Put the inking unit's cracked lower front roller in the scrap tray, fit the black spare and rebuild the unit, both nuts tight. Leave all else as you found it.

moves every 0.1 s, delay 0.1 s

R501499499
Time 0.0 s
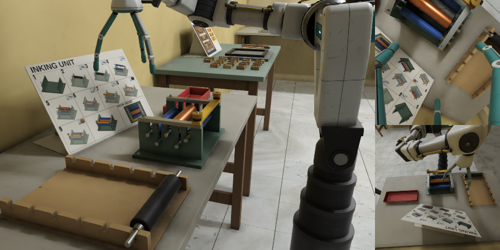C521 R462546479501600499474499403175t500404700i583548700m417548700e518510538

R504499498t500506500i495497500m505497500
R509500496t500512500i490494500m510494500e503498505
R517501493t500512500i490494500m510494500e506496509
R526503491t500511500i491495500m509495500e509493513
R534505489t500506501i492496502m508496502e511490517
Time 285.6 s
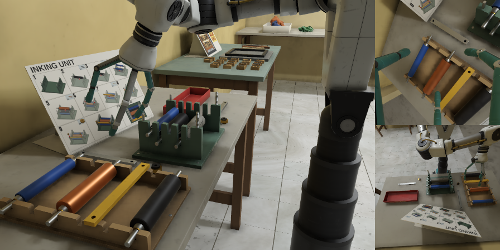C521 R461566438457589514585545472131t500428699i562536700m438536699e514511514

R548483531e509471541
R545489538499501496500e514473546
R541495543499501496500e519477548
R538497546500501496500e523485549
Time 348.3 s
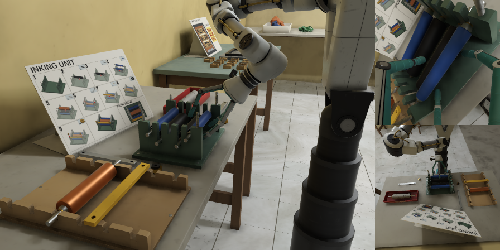C521 R512594489436573522570568478098t500464700i557533699m444533700e528497545

R507483496498501491500e472377408
R506481500499502490500e494380408
R504476505498502487500e522398456
R500470506496502485500e545420513
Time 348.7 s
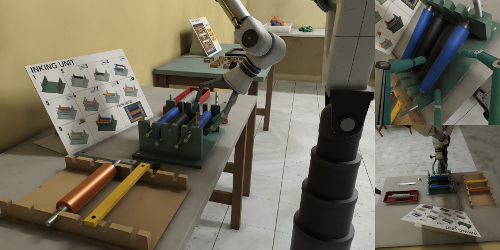C521 R515588488443580520576560476098t500464700i556533699m444533700e522457516

R492463504494502483500e560439554
R484460500493501483500e564459566
R474457495493500486500e556483567
R467458492494499488500e541507562
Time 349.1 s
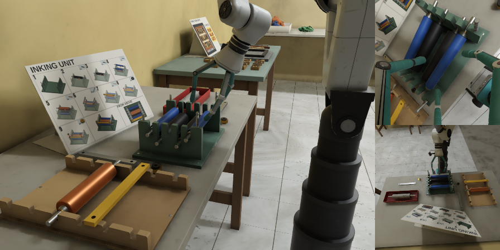C521 R512576490460590516586543471098t500464700i556533699m444533700e543440536

R463463489496499491500e521523549
R462471485497499492500e504529531
R465482475498500495500e487522505
R467491465499500497500
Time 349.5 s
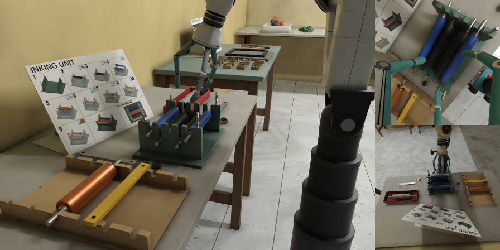C521 R500564486471595511590531470098t500464700i556533699m444533700e546447547

R466498458
R465501455
R465501455499500500500
R466499455499500500500e473509464
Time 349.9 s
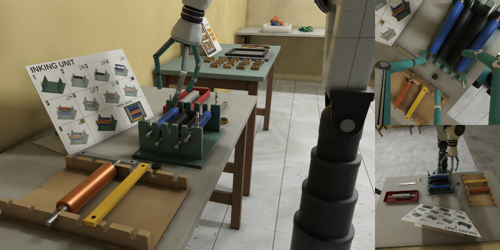C521 R485564469473596511591529469098t500464700i556533699m444533700e534451534

R467497457499500500500e476508465
R468498460e478510466
R470503460499500499500e479514466
R474510458e479519464
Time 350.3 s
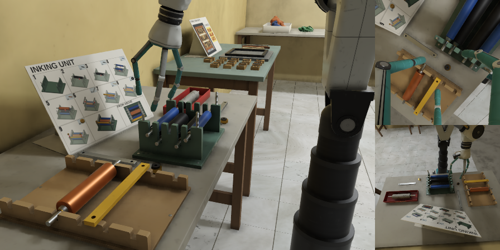C521 R475563456474596510591528469098t500464700i556533699m444533700e525454520

R476515456e479522461
R477518456e480524460
R477518457499499500500e482525461
R477518458
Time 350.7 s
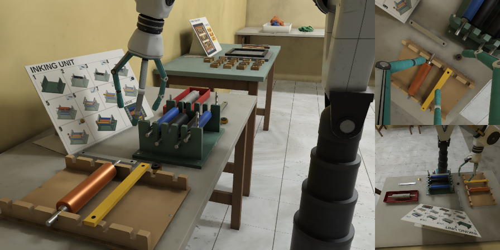C521 R464570439476597510591526469098t500464700i556533699m444533700e517462505

R478518459499500500500
R479517459500500500500
R480517458500500500500
R481517458
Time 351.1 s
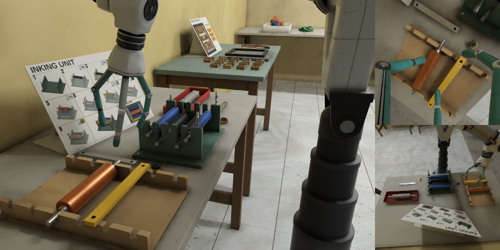C521 R457576427477597509592525469098t500464700i556533699m444533700e513472490

R481519463499500500500
R482521471
R485523482
R489524490e498532489
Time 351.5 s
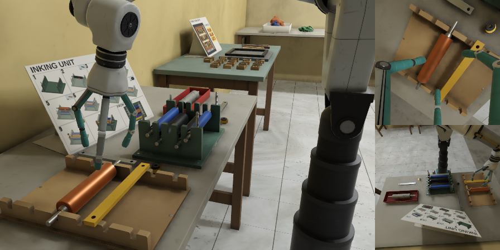C521 R450583414478597509592523469098t500464700i556533699m444533700e511483478

R492522495
R495519496
R496514497
R498509498
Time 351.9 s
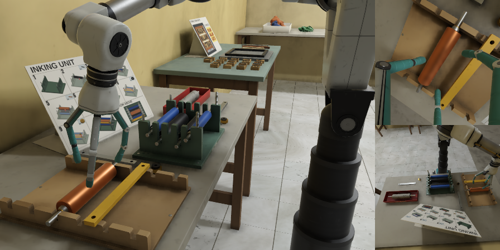C521 R447592412478597509592523469098t500464700i556533699m444533700e511491475

hold
R501501500
hold
hold
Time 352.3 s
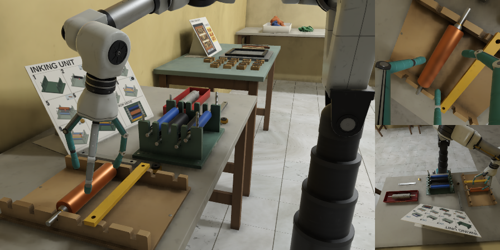C521 R446593412477597509592524469098t500464700i556533699m444533700e511492475

hold
hold
R501499501
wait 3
R500505500
R499512501
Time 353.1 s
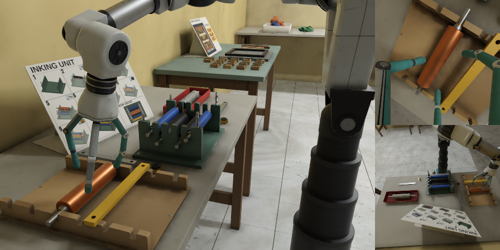C521 R446593412477597508592524469098t500464700i556533699m444533700e511492475

R497520502e500521498
R494523502e500527498
R494524502e501528496
R494523501
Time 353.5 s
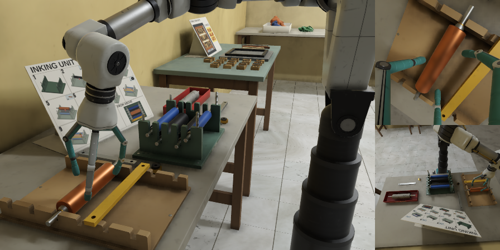C521 R444601413478597508592524469098t500464700i556533699m444533700e511500475

R496517500
R498511500
hold
hold
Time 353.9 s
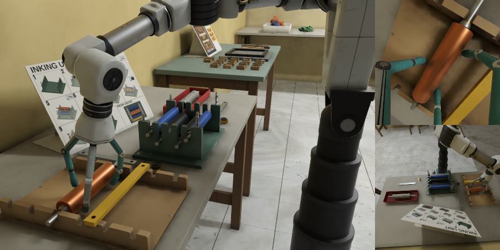C521 R442607413478597509592524469098t500464700i556533699m444533700e511505473

hold
R501499500
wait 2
Rt500517500i480488500m520488500
hold
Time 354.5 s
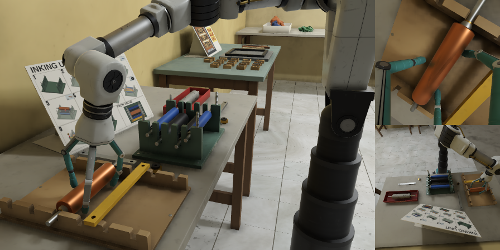C521 R442607413477597509592524469089t500468700i552530700m448530700e511505473

Rt500514500
Rt500510499i489492499m510492499
Rt500515497i487488498m512489498
Rt500521494i484485497m515485497
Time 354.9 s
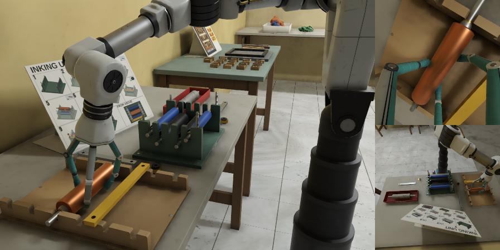C521 R442607413478597508592524469064t500477701i538525700m462525700e511505473

Rt500525492i484482497m515482496
Rt500526491i485479496m515480496
Rt500526491i487476496m514477496
hold
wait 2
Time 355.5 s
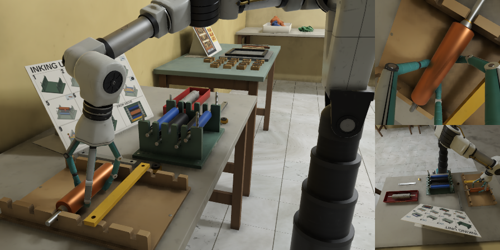C521 R442608413478597509592524469059t500477701i536523700m464523699e511505473

hold
R500495500
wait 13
Rt500510498i499495500m502495500
Rt500516497i498492500m503493500
Rt500521495i497489499m504489500
Rt500524494i495484498m506484499
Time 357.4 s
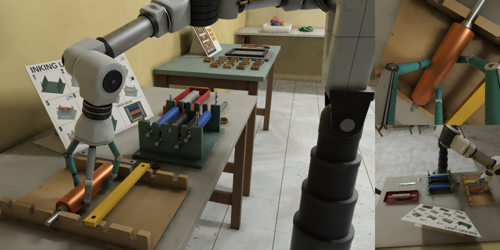C521 R442607413478597509592524469061t500478701i536526700m463526700e511505473

Rt500526491i494479496m508479497
Rt500526491i493475495m509474495
hold
hold
hold
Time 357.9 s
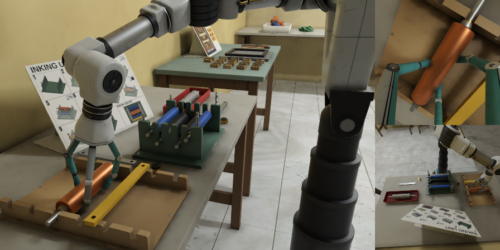C521 R442607413478597508592524469060t500478702i536523699m464523700e511505473

R501494500
R501491500
R501488500
R501485501
R501482501
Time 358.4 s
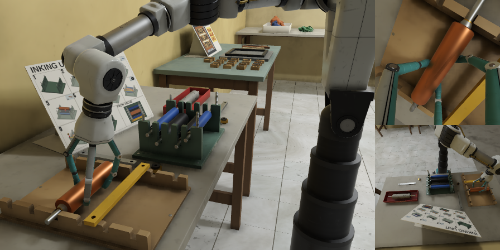C521 R442605413477597509592524469059t500477702i536522699m464523700e511503474

R502480500
R503475499
R504475499
R504476500
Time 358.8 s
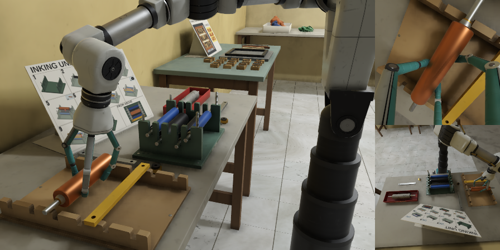C521 R442598413477597508592524469059t500476702i536522699m464522699e511498475

R504479501500500501500
R504480501
R503482501
R503485500
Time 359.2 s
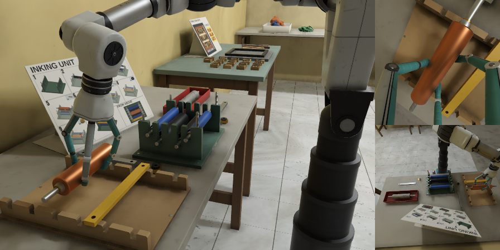C521 R443592414476597508592525469059t500476702i536522699m464522699e510494477

R503487500501500500500
hold
hold
hold
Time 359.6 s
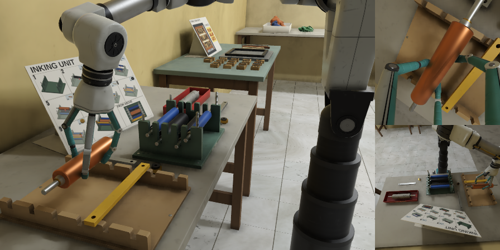C521 R444589414477597509592525469059t500476702i536522699m464522699e510492477

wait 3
R502498500
R502498500500500501500
hold
hold
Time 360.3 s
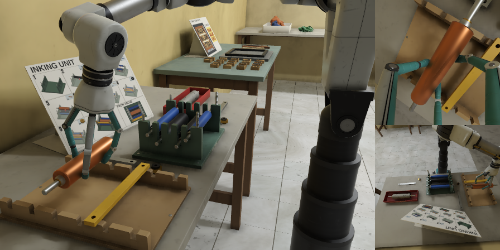C521 R444590414476597509592525469059t500476702i536522699m464522699e510492478

hold
R503494501
R504492502
R505488503
R506485503
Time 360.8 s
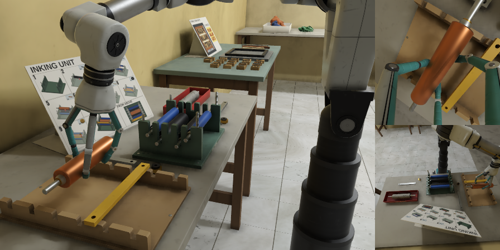C521 R444589414476597509591526469059t500476702i536522699m464522699e510491479

R507482505500500499500
R509480506
R510477507
R511474508
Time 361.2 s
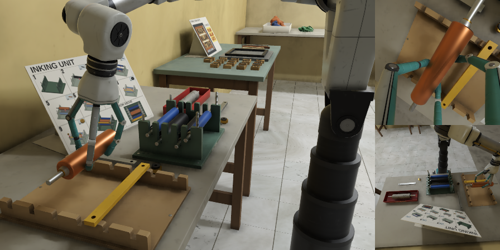C521 R446583416477597509592525469059t500476702i536522699m464522699e510486483

R513472510500500499500
R515472513
R517474517
R519478522500500499500
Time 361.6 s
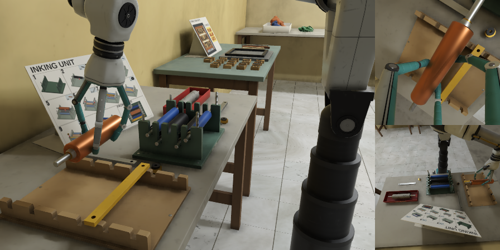C521 R451575420477597509592524469059t500476702i536522699m464522699e511479490

R521484526500500498500
R522489529
R523492529499500498500
R524493529499500498500
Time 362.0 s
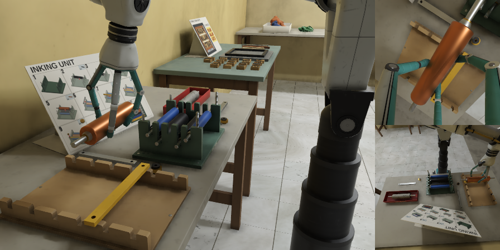C521 R459570431479597508592523469059t500476702i536522699m464522699e513474502

R525494528e508491532
R525495528500500497500e509491530
R525494528e510491530
R525494529e511493532
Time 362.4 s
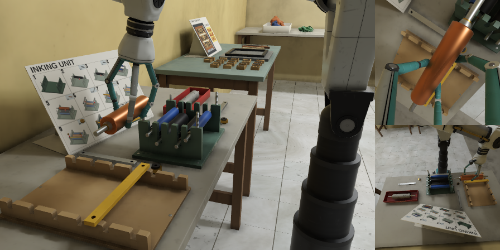C521 R468569441481598507593520469059t500476702i536521699m465521699e517470514

R525493529500500498500e513493533
R525493530e514494533
R525494530500500498500e515495532
R524495530500500498500e515496532
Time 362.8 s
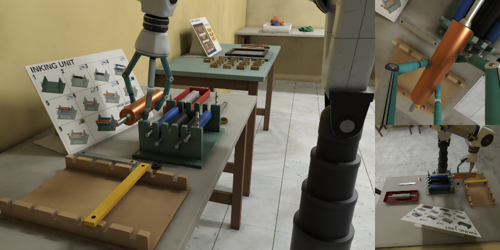C521 R476568451482598506593519469059t500476702i536521699m465521699e522467526

R522496530500501497500e516498532
R520497531500501497500e517499532
R518499533500500497500e518502532
R517499533499500497500e520503533
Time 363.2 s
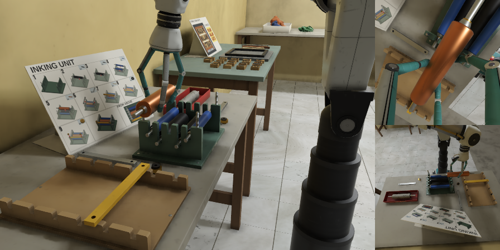C521 R484568463485599506593516468058t500476702i536521699m465521699e528467538

R516500533499500497500e521504532
R516500533500500497500e522504531
R516499533500500497500e523504531
R516498533500500497500e525504531
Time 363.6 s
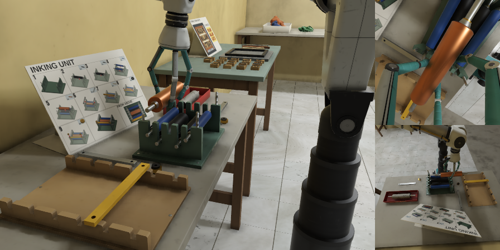C521 R489569475488599504594512468058t500476702i536521699m465521699e536468549

R516498533500500497500e526505530
R515500532500500497500e526506528
R513502528500500497500e523507524
R511506523499500497500e519508520
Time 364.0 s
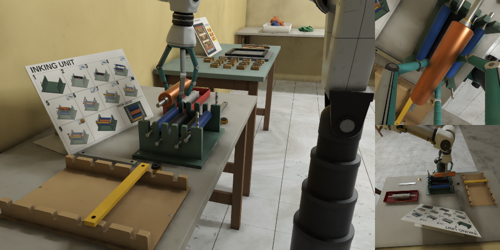C521 R495570487492600504594509468058t500476702i536521699m465521699e545470559

R509511517e512510513
R506515511500500498500e507511510
R504518506e502512505
R503518503500500499500e500511503
